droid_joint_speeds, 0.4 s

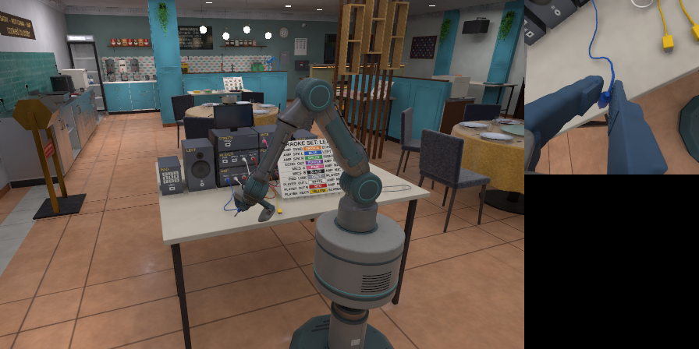R joints -93 26 128 -72 52 12, 194 440 898, 74 10 -66, -38 -75 -54, 13. Torso joints 107. Base. Camera -1010 593 1511, 92 -18 -36, -19 -98 -1

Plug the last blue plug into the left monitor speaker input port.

[0.22, -0.02, -0.15, 0.00, -0.08, 0.38, 1.00, 0.000, 0.000, 0.000, 0.000]
